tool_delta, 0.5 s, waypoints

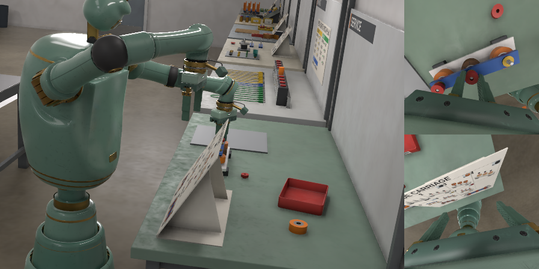R 7 419 1571, 0 100 0, -26 0 -97, 110. L 135 661 2107, -1 100 0, -66 0 -75, 27. Base. Camera 769, 3 30 96, 100 -9 0

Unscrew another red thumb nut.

R500500500 L500499500500500370490 B500500499
